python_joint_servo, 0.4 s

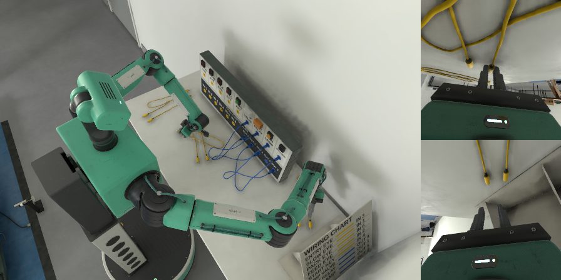R joints 77 50 -97 66 72 -107 154, 584 -554 906, -47 -43 -77, 67 -74 0, 30. L joints 87 21 -128 97 -92 91 10, 469 215 823, -24 59 -77, -93 -37 0, 12. Torso joints 690. Base. Camera -26 -627 2127, 37 43 -82, 77 -64 0
right.servo_j([1.346, 0.871, -1.687, 1.144, 1.258, -1.876, 2.690])
right.gripper.move(0.030)
left.servo_j([1.510, 0.360, -2.226, 1.693, -1.601, 1.590, 0.174])
left.gripper.move(0.012)
torso.move(0.690)
base.move(0.000, 0.000, 0.000)

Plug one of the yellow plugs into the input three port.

left.servo_j([1.587, 0.378, -2.200, 1.767, -1.571, 1.646, 0.161])
left.gripper.move(0.000)
